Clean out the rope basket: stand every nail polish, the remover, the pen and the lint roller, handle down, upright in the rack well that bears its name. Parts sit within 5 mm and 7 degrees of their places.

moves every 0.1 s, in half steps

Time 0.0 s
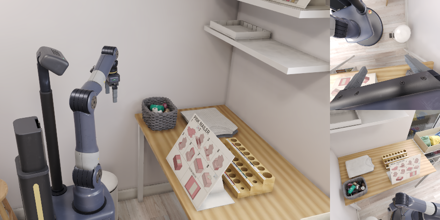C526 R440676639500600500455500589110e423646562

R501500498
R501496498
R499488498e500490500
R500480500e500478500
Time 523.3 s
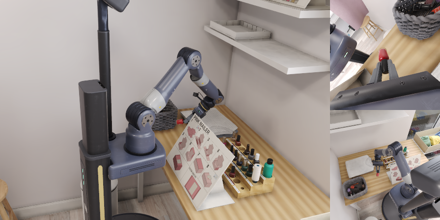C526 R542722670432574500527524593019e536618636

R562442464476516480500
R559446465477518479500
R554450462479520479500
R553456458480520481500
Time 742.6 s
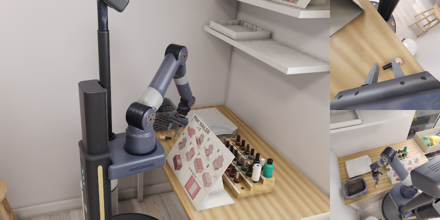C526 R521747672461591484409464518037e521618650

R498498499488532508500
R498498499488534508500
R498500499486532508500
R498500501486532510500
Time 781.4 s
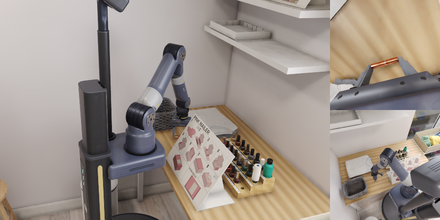C526 R536755680500600500400500502074e519618652

hold
R499500498
hold
R499504498
R499506498
R499506498
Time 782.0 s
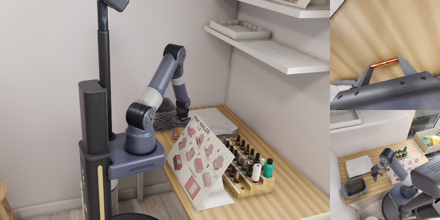C526 R536756680500600500400500502074e519619652

R499508498
R499510498
R499508498
R501508498
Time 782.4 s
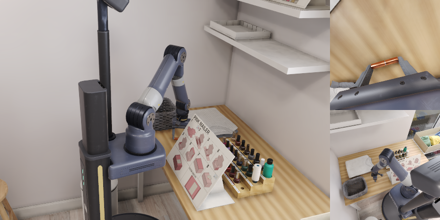C526 R536758680500600500400500502074e520620654

R499508498
R499508498
R499498498
hold
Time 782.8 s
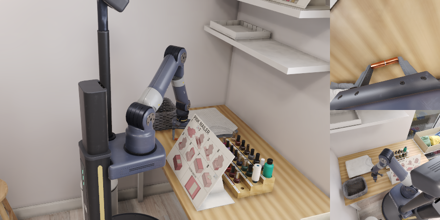C526 R537759680500600500400500502074e520621654

hold
hold
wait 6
R499498498500500500514
hold
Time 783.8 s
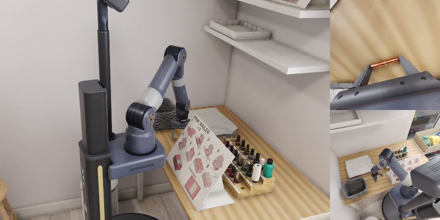C526 R537759680500600500400500502084e520621654

hold
R499500498
R499498498
R499494498
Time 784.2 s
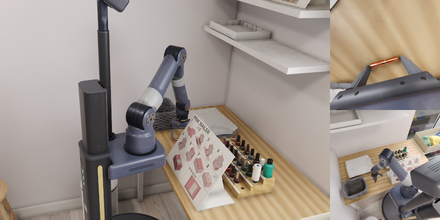C526 R537758680500600500400500502088e520621654

R499486498
R499476498
R499468498
R499466496498496499500
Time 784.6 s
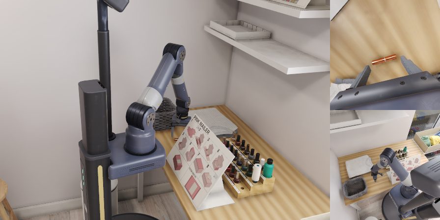C526 R536753680500600500400500502088e518617652

R497468497495492495497
R497476497491486490500
R497484497488478487500
R495492495485474485500
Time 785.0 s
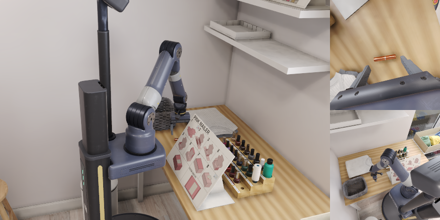C526 R536749679508599493401507488088e514614651

R495494495484472486500
R495494495484472486500
R492494494483472484497
R491496490483472484500
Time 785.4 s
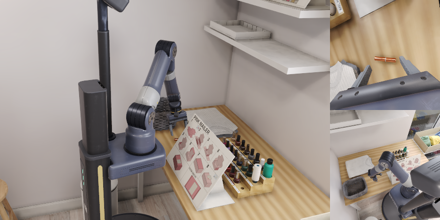C526 R534748678522596484407516466082e508614654

R491498490482472487497
R493500490482472487500
R493500491484472486497
R493498491484472486500
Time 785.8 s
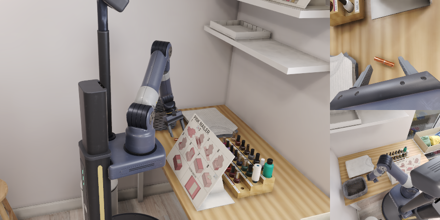C526 R533748677536590477419519445076e502616658

R494496493482472487497
R495498495483472484500
R497498497485470484497
R496498499485470484500
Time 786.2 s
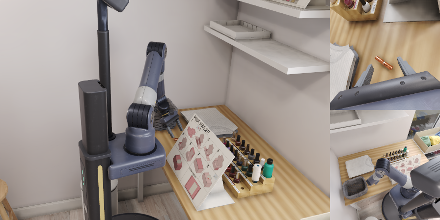C526 R532747676552582476435519426070e496619662

R497496503485472484497
R495498505485472484500
R495498504485472485497
R495498504485470485500
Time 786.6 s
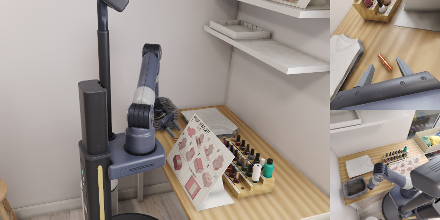C526 R531747677564574479453517414064e490622666

R495500504485470484497
R493502504485472484500
R492502502485472484497
R494502500485472484500
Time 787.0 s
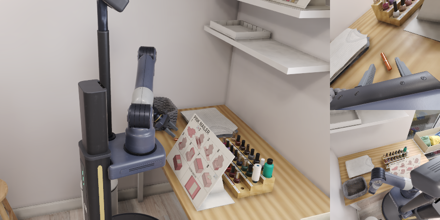C526 R529748678578562488478509403058e484627670

R494502500485472485497
R494502502486476487500
R494500502489482491497
R498500499492488494500
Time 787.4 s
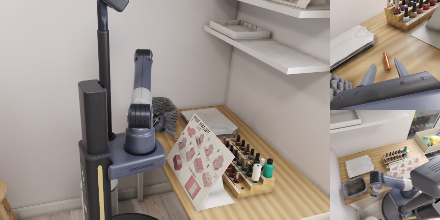C526 R528748679584554496494501400052e479632673

R498500499496492495497
hold
R501498498500498500497
hold
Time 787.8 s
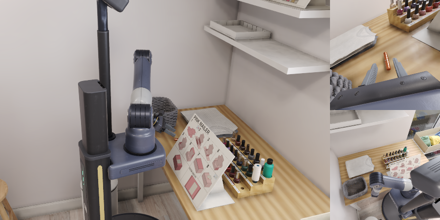C526 R528748679585553498497500400046e478633673

R501500498500500500497
hold
R499500498500502500497
R499498498
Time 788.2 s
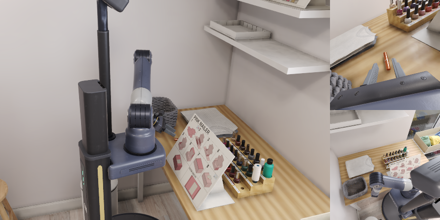C526 R528748679585553497496500400040e478633674

R500498500500500500497
hold
R499500498500500500497
hold
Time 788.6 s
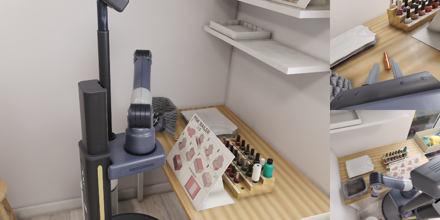C526 R528748679585553497497500400034e478633674

R501500498500500500497
hold
R504504499501500502500
R504508499
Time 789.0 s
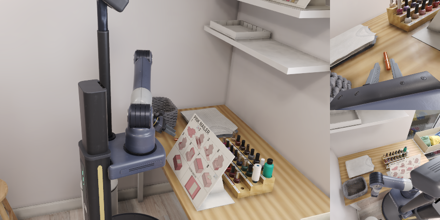C526 R528749679585553497497500400031e478633674

R505510496501500502500
R505510496501498504500
R505508496501498504497
R504508499499500502507
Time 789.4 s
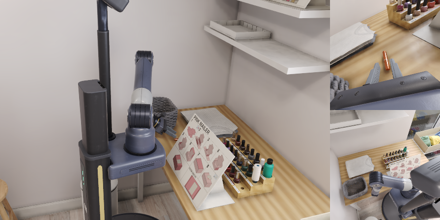C526 R529751679584555498497500400031e480634674

R506510498499500502500
R505510496
R505510496501500504500
R504510499
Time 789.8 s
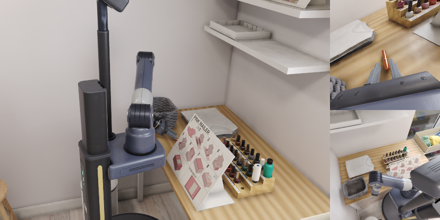C526 R530753678582557497497499400028e482636675

R506510498
R506508498
R504508499
R504508499501500502500
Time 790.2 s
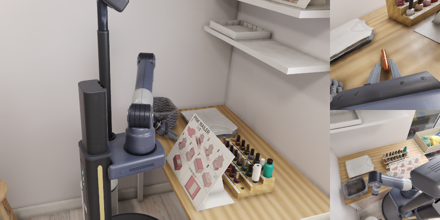C526 R531755678582557498497499400028e483637676

R504508499
R503506497
R503506497
R503504497
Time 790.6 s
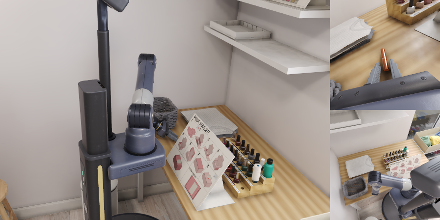C526 R532757678582558497497499400028e484639677

R502502499
R502502499
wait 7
R499498498
R499496498
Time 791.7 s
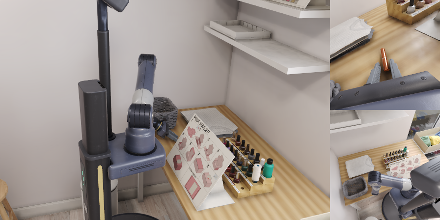C526 R532758678582558498497500400028e484639677

hold
hold
hold
R501500498500500500495
hold
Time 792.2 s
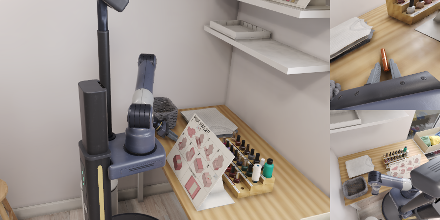C526 R532757678582558498497499400023e484639677

R499498498500500500495
hold
R500500500500500500495
R502500499
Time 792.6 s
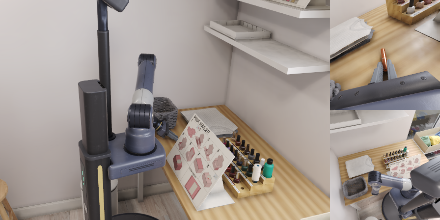C526 R532757678582558497497499400014e484639677

R501500498502500499495
hold
hold
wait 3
R499496498
